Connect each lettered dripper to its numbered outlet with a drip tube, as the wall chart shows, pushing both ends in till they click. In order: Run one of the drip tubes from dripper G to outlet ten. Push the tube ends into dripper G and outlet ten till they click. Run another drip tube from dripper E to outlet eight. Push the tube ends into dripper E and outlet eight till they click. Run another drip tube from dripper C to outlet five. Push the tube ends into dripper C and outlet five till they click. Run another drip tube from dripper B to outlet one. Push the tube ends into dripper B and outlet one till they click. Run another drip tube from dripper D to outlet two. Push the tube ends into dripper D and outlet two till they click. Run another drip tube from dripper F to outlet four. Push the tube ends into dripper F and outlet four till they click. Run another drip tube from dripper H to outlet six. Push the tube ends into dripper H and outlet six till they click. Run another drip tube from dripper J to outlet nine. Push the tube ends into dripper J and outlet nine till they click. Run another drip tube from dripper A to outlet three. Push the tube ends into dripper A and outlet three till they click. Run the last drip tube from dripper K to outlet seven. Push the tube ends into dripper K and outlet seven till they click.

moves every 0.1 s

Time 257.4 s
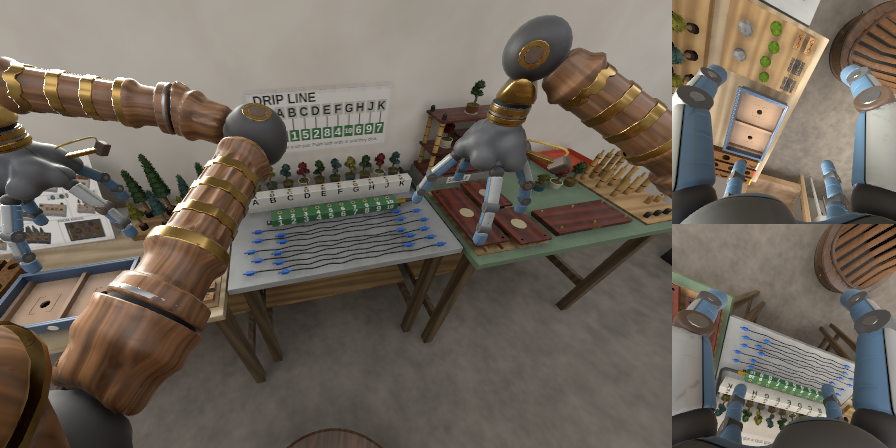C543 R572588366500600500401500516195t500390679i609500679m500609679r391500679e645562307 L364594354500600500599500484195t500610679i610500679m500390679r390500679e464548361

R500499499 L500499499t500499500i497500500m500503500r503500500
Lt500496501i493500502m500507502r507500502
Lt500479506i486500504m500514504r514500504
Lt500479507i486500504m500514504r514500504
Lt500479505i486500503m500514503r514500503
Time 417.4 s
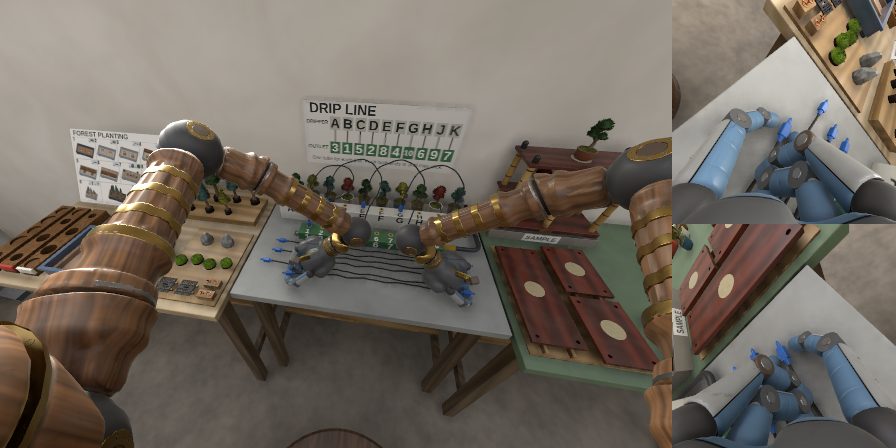C543 R597670361570570490430571509000t500533624i522500679m500473567r478499679e615549331 L462670379429570505430429506000t500467625i522500679m500527567r478500679e431557364

Rt500502497i501502501r501505500 Li489500495r511498495
Li490500495
Rr500506500 Li494500496
R500500499i500501501 Lr505499498
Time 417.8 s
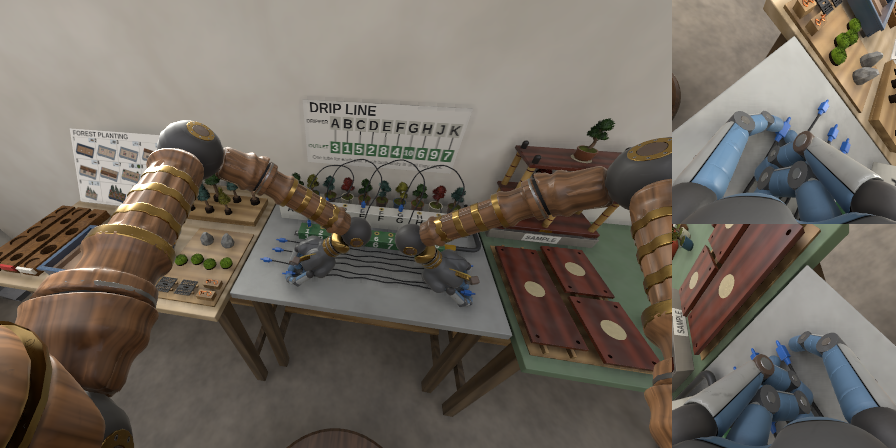C543 R597670361570570490430571509000t500533625i522500679m500473567r478500679e615549330 L462670379429570505430429507000t500467625i515500676m500527567r485499676e431557364

Lt500499496
Rt500501496r499504500 Lr504499498
Ri500499500r498504500
Lt500498497
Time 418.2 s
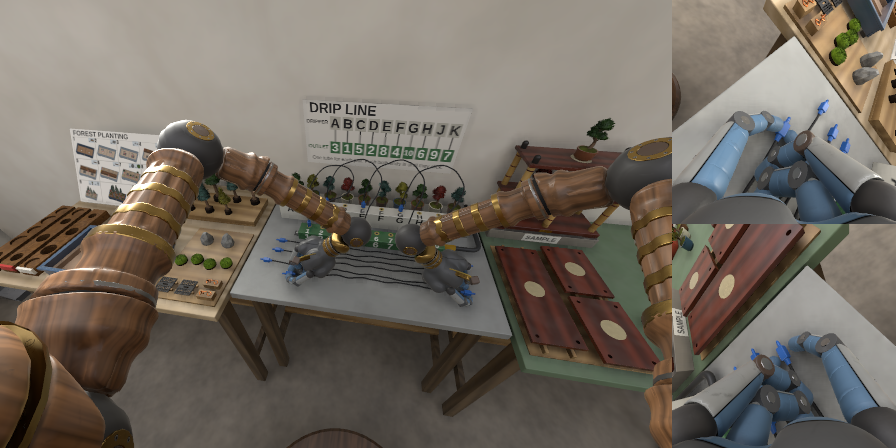C543 R597670361570570490430571509000t500533624i522500679m500473567r478501678e615549330 L462670379429570505430429507000t500467624i515500676m500527567r486499676e431557364

Ri500500499r500499500
Rt500502497r499498501
Rr499498502
hold
Ri494500500r506501500
Ri489500495r512502494
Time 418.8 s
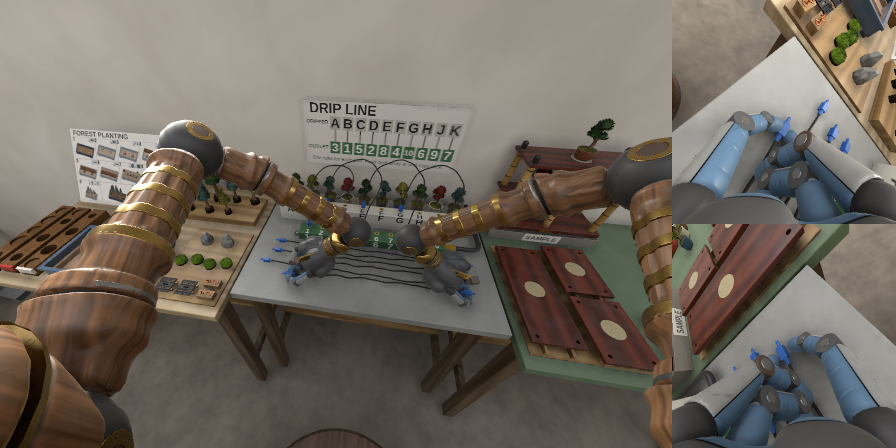C543 R597670361570570490430571509000t500533625i519500679m500473567r480498680e615549330 L462670379429570505430429507000t500467625i515500676m500527567r486499676e431557364

Rt500501496i488500494
Rt500501495i488500493r507501495
Rt500501496i488501493
Rr506500497
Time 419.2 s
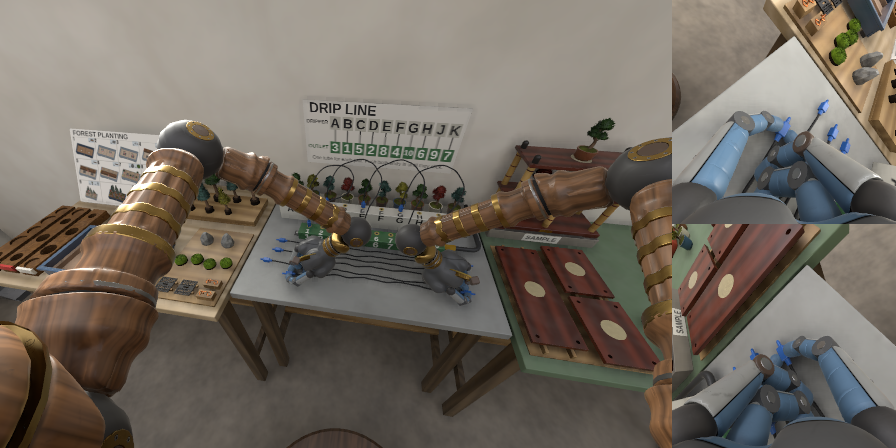C543 R597670361570570490430571509000t500533624i512500675m500473567r484500677e615549330 L462670379429570505430429507000t500467625i515500676m500527567r486499676e431557364

Rt500502497i491501494r507500496
Ri492500495r508500496
Rt500501495
Rt500501496i493500496
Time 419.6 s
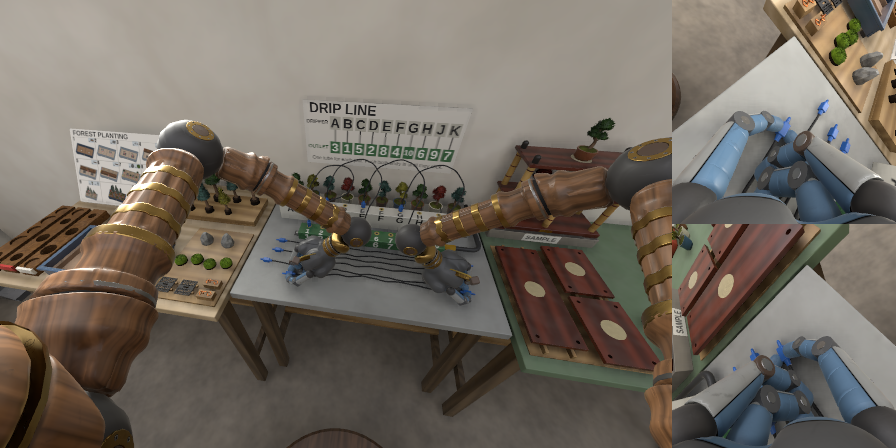C543 R597670361570570490430571509000t500533624i511500674m500473567r483501677e615549330 L462670379429570505430429507000t500467625i515500676m500527567r486499676e431557364

hold
hold
R499494499 L500495499
R499488499 L500490499
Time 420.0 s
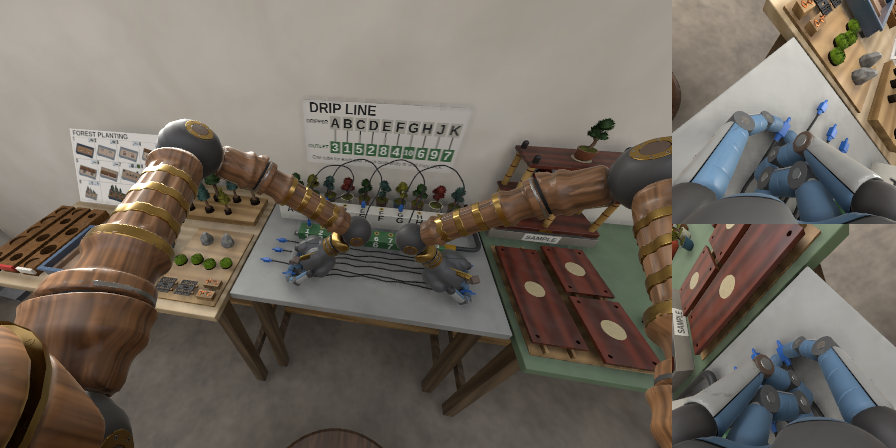C543 R597669360570570490430571508000t500533624i512500674m500473567r483501677e615549330 L462669379429570505430429507000t500467625i515500676m500527567r486498676e431556364

R499480499 L500483499
R499472500500500501500 L500475499500500499500
R498458505500501505500e518481484 L502462503500498496500e488474495
R497446511501503510500e527478476 L506452507500494492500e481467492
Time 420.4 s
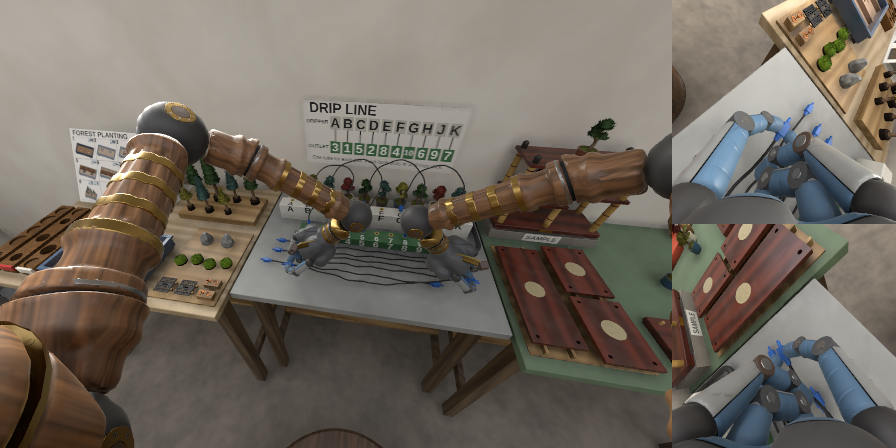C543 R596654362566574490426567509000t500533624i512500674m500473567r483501677e619541326 L464656379432573504427432505000t500467625i515500676m500527567r486498676e427548362

R498440521502508513500e523474475 L509447513500487489500e479470491
R497439531503511514500e514476481 L511447519500481488500e479477490
R496443539503512514500e507483487 L512450526501479487500e484483492
R498447545504512514500e502490494 L513453531502479488500e489487494
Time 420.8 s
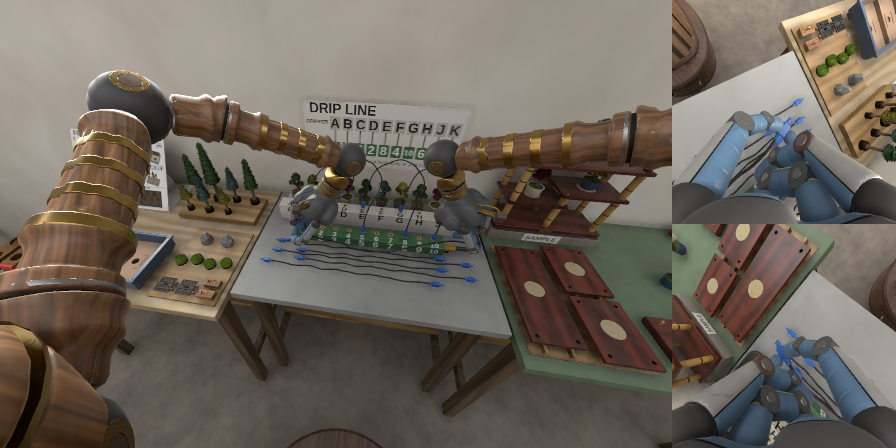C543 R594629377547587485417550524000t500532624i512500674m500473567r483501677e627530316 L469634389448585489417447483000t500467625i515500676m500527567r486498676e418536358

R500451549505512514500e498496500 L512456533503479488500e494491496
R503454551505512513500e494501506 L511459535504479488500e496493497
R505458553506512513500e490506511 L508463537505478489500e498497498
R508462556507512513500e487510514 L506467539506478489500e499499499
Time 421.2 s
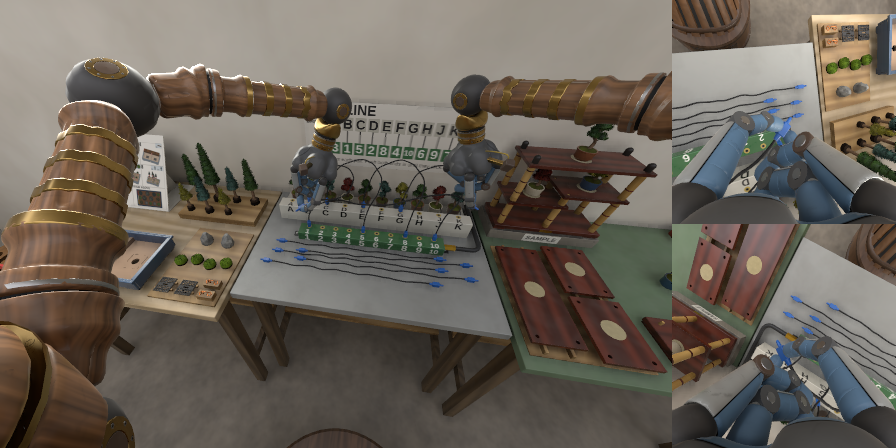C543 R595610400526595485415530543000t500533624i511500674m500473567r483501677e625528317 L475617404469593480420463453000t500467625i515500676m500527567r486498676e415531356

R509469557509513513500e484514518 L505472540508478489500e500501500
R509473557510513513500e480516520 L505476540509477490500e501502501
R499480557511514513500e474518524 L506482539509476491500e506504503
R484488556512515514500e470520525 L507488537509475493500e511506504
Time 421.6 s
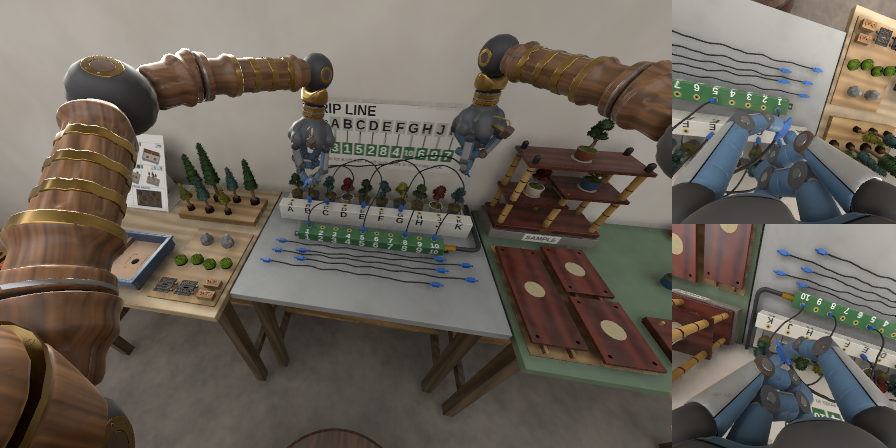C543 R595600425503600495422506563000t500533624i511500674m500473567r483501677e617534325 L478608422488598484438481424000t500467625i515500676m500527567r486498676e415531355

R467495550514514513500e473518521 L509494530506474496500e517509507
R453498541515514512500e481514514 L508498522503474499500e521510509
R443501528515515511500e494508506 L508501513502475500500e517509507
R437504516514514510500e504506500 L507502504502477500500e509507504
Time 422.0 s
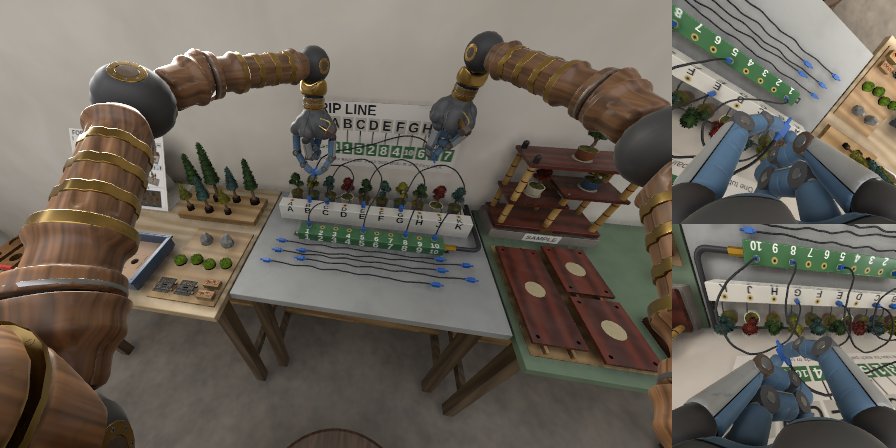C543 R574600442487598515439480577000t500533625i511500674m500473567r483501677e610538330 L482608430496599485472484405000t500467625i515500676m500527567r486498676e421533357

R435510508514508510500e508508498 L506508497505486499500e496503500
R434516504514503510500e508513499 L504515494509495498500e484499496
R441521498512501509500e509516500 L502521491514499497500e473497492
R448523494511500508500e509517500 L502523487517500496500e463502490
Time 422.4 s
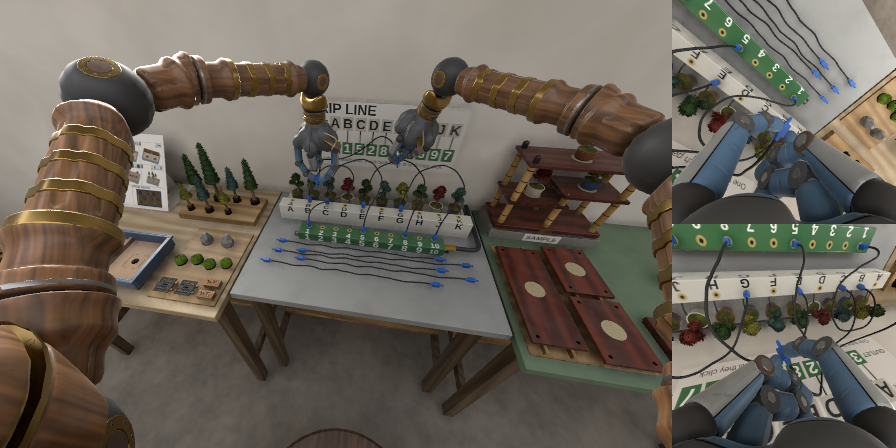C543 R547607444477592533446460574000t500533624i511500674m500473567r483501677e614541329 L484615429499600500480500402000t500467625i515500676m500527567r486498676e414531355

R452527490511500508500e509518499 L502525484520500495500e458507489
R453531487511500509500e509519500 L502529482522500495500e461504487
R455533485511500509500e507520500 L501532480522501495500e469499487
R463533484510499508500e507520500 L501531481520501495500e477499489
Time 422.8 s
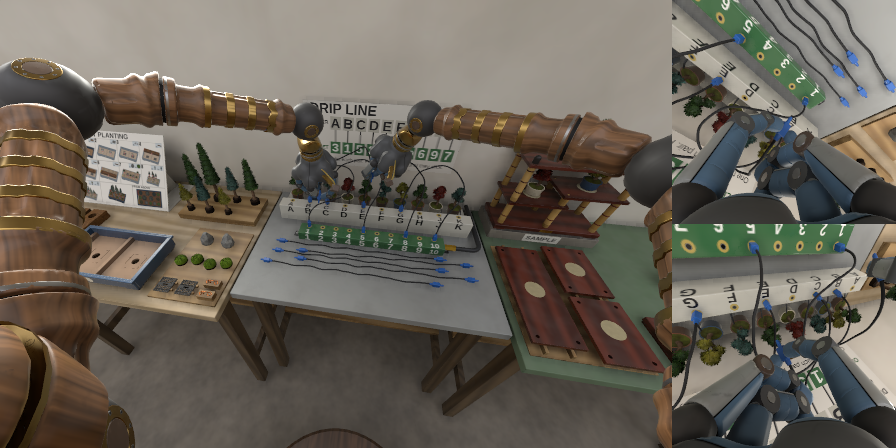C543 R527620440467582546452443567000t500532624i511500674m500473567r483500677e618546328 L485628423506595531481532407000t500467625i515500676m500527567r486498676e397530349

R471531485509499507500e506520500 L500529483519501495500
R476529486509500507500e506521500 L499528485519500496500
R483528488507500506500e506523500 L499527488518500496500
R491525491506499505500e506524500 L500525491518501496500
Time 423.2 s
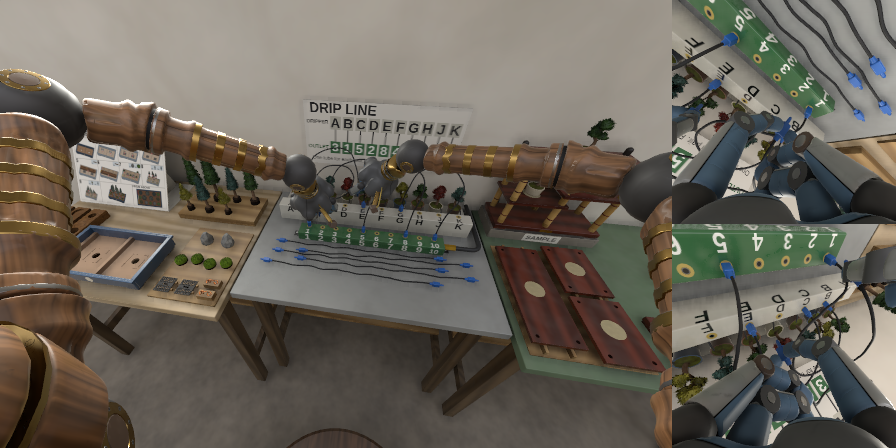C543 R518631436460573555457432560000t500533624i511500674m500473567r483500677e620553328 L485640419511582556484557419000t500467625i515500676m500527567r486498676e391533347

R495524494505499504500e506524499 L500524492518501496500
R493525500504500503500e497524504 L501524496516500496500
R489526508 L502525503511500498500
R486521515 L502521508506500499500e502531507
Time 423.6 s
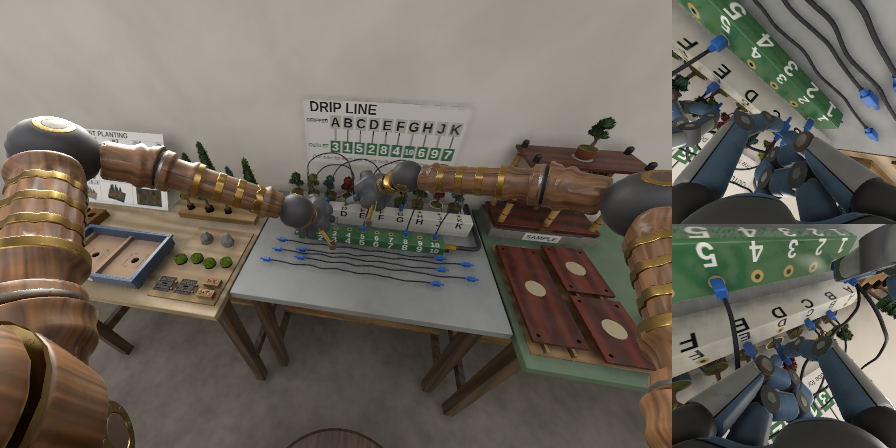C543 R514642438458570558459428556000t500532624i511500674m500473567r483500677e620562329 L486649419515570570486571431000t500467625i515500676m500527567r486498676e386550348

R486514518 L502514509e505517506
R487509516 L502509508e506511505
R490506512 L502506506
R495502508 L501503504
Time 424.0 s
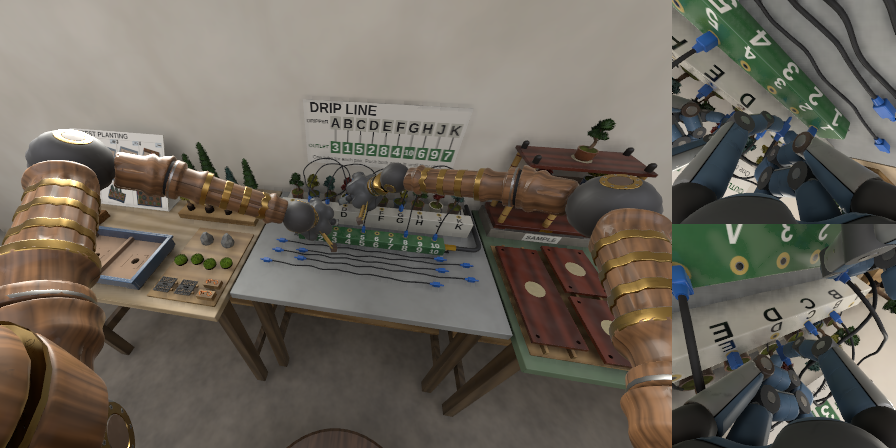C543 R509646445458570558459428556000t500533624i511500674m500473567r483500677e612566334 L486654423515569571487572432000t500467625i515500676m500527567r486498676e387555350

R498500503
hold
hold
hold
